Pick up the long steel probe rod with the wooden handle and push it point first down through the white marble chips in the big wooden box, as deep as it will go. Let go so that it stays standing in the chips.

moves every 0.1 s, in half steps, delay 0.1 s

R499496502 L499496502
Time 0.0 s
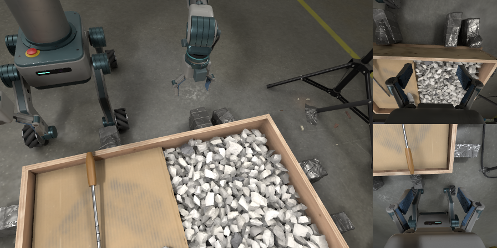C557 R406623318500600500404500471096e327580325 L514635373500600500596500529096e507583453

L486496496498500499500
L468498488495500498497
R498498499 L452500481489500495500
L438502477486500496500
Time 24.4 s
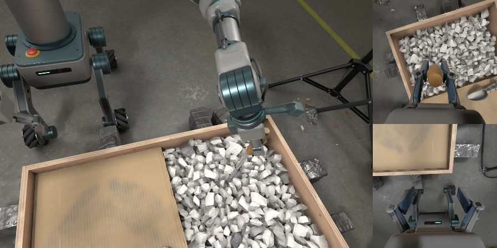C557 R406623318500600500404500471096e327579325 L553620318547588497495500400028e514561398

L495514502
L495516502
L495516502
L495518502
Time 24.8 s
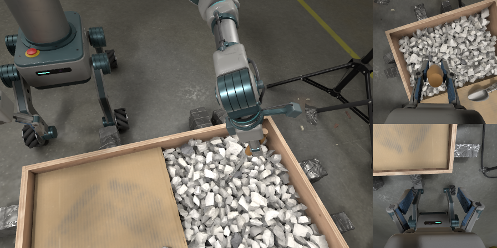C557 R406623318500600500404500471096e327579325 L553621318548588497495500400028e514562398

L495518502
hold
hold
hold
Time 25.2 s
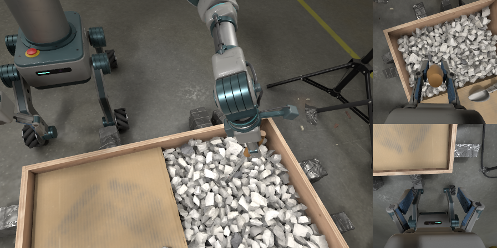C557 R406623318500600500404500471096e327580325 L553623318547588497495499400028e514563398

hold
hold
hold
hold
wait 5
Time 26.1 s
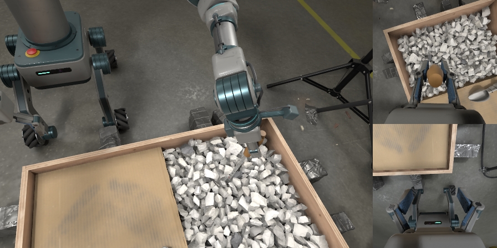C557 R406623318500600500404500471096e327579325 L553623318547588497495499400028e514563398

hold
hold
hold
hold
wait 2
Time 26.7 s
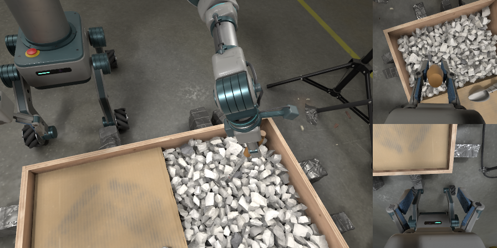C557 R406623318500600500404500471096e327579325 L553623318547588497495499400028e514563398

hold
hold
hold
hold
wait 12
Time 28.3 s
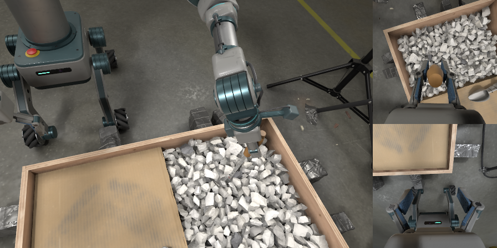C557 R406623318500600500404500471096e327579325 L553623318547588497495499400028e514563399

hold
hold
hold
hold
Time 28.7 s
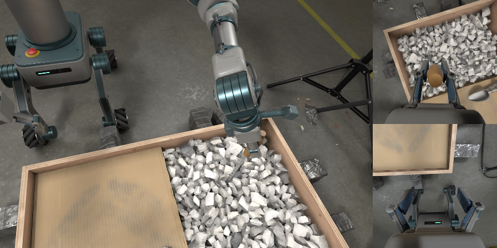C557 R406623318500600500404500471096e327579325 L553623318547588497495499400028e514563399

hold
hold
hold
hold
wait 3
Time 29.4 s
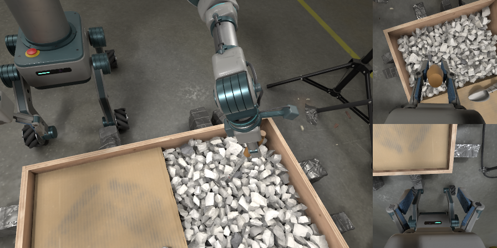C557 R406623318500600500404500471096e327579325 L553623318547588497495499400028e514563399

hold
hold
hold
hold
L497506503
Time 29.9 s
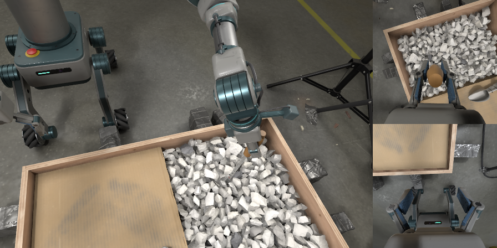C557 R406623318500600500404500471096e327579325 L553623318547588497495499400028e514563399

L497510503
L495512502
L495512502
L495512502
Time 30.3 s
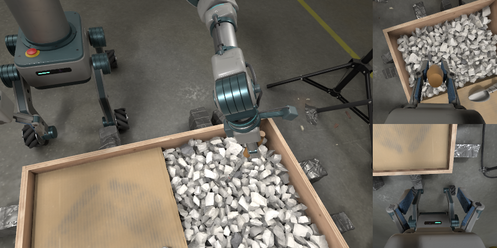C557 R406623318500600500404500471096e327579325 L553624318547588497495499400028e514563398

L495512502
L495516502
L495516502
L494516504
